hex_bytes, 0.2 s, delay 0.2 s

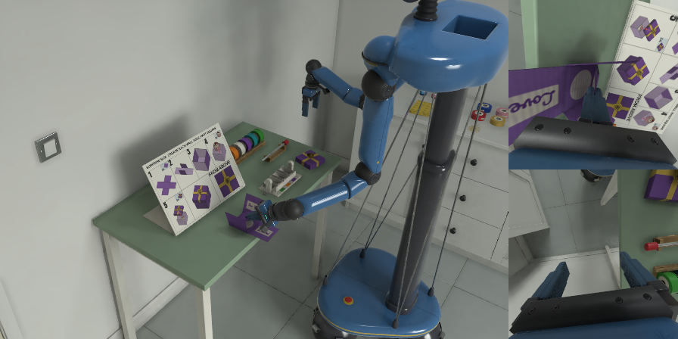R 286 1213 2256, 0 100 0, -56 0 -83, 94. L -6 1312 1557, -70 55 46, -46 -84 30, 0. Base. Camera 1356, 1 57 82, 100 -1 0

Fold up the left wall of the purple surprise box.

8008008008008008000008007F780B7EF7F680CFF9800800800
